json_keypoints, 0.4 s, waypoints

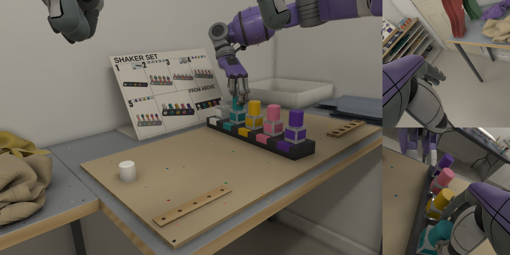R 432 -415 117, -1 0 -100, -45 89 0, 28, tips 14 25 124, 24 67 125, 6 69 125, -10 43 55. L 431 330 331, 0 1 -100, -94 -34 0, 96, tips 15 12 123, 21 -106 124, 4 -106 125, -13 -107 122. Base. Camera 388 512 318, 20 -93 -30, -98 -20 -5
{"right": {"points": [432.5, -414.5, 237.1, 442.5, -436.2, 117.0, 421.0, -393.1, 117.1], "thumb": [13.7, 24.7, 123.9], "index": [24.3, 67.2, 125.0], "middle": [5.8, 68.5, 125.0], "ring": [-9.9, 43.1, 55.4]}, "left": {"points": [430.5, 328.9, 451.2, 376.0, 310.0, 331.1, 485.3, 349.0, 331.4], "thumb": [15.0, 12.0, 123.1], "index": [21.1, -105.7, 124.2], "middle": [4.0, -106.2, 125.3], "ring": [-12.5, -106.9, 121.5]}, "base": [0.0, 0.0, 0.000]}

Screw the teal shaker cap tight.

{"right": {"points": [432.4, -414.7, 239.0, 443.5, -438.8, 118.9, 419.8, -390.9, 119.0], "thumb": [14.1, 21.6, 123.9], "index": [24.5, 70.3, 125.1], "middle": [5.8, 71.4, 125.2], "ring": [-9.9, 42.2, 56.2]}, "left": {"points": [429.9, 329.0, 451.8, 375.4, 310.2, 331.6, 484.7, 349.1, 331.9]}, "base": [-0.3, -0.4, 0.000]}
